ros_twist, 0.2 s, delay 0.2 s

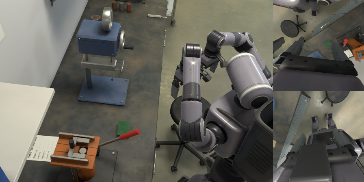R 276 41 1257, 0 0 -100, 0 -100 0, 94. L 228 254 1321, 0 0 -100, 0 100 0, 94. Camera -284 960 2219, 51 -44 -74, -62 -78 4

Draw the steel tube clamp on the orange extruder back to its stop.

right_twist: {linear: {x: 0.000, y: 0.000, z: 0.000}, angular: {x: 0.00, y: 0.00, z: 0.00}}
right_gripper: {position: 0.094}
left_twist: {linear: {x: 0.023, y: 0.020, z: 0.000}, angular: {x: -0.01, y: -0.10, z: 0.31}}
left_gripper: {position: 0.094}
